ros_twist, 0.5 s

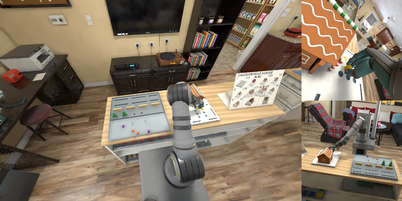R 431 -311 902, -5 -20 -98, -25 -95 20, 10, tips 13 26 104, 20 48 105, 6 49 105. Base. Camera 16 145 1554, 64 -11 -76, -17 -98 0

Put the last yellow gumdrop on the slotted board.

twist: {linear: {x: 0.001, y: 0.005, z: -0.024}, angular: {x: -0.02, y: -0.01, z: 0.00}}
gripper: {position: 0.000}
thumb: {thumb_x: 0.000, thumb_y: 0.000, thumb_z: 0.000}
index: {index_x: 0.000, index_y: 0.000, index_z: 0.000}
middle: {middle_x: 0.000, middle_y: 0.000, middle_z: 0.000}
cmd_vel: {linear: {x: 0.000, y: 0.000}, angular: {z: 0.000}}
